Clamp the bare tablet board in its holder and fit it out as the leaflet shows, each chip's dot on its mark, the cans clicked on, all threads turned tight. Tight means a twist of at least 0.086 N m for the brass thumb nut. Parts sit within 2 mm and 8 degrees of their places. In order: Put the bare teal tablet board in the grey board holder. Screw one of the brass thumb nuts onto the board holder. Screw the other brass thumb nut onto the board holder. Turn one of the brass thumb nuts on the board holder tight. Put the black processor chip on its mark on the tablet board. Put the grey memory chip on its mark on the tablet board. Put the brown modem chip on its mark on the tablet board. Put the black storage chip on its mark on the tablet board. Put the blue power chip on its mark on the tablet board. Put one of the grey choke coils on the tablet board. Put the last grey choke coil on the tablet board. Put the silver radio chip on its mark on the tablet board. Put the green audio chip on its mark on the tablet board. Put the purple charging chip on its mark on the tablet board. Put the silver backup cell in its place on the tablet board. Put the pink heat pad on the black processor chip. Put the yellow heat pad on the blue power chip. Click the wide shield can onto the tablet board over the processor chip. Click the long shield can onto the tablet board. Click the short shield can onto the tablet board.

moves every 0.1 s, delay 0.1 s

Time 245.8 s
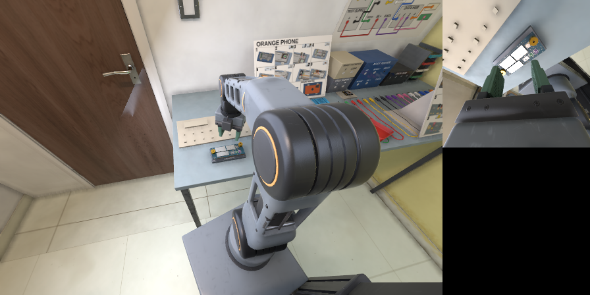C550 R506611360500600500599500485060e521537279 E473551

R494487501499470500500
R498496501
R500500500500498500500
hold
R500500500
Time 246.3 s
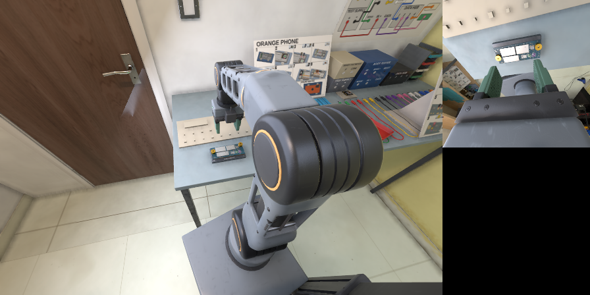C550 R504606360500600500598500521060e521537279 E473551

hold
hold
hold
hold
hold
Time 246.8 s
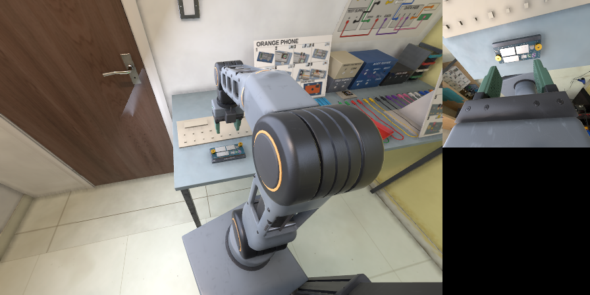C550 R504607360500600500598500521060e521537279 E473551

hold
hold
hold
hold
hold
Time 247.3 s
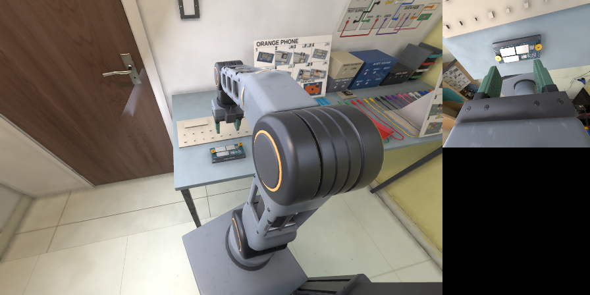C550 R504607360500600500598500521060e521537279 E473551

done
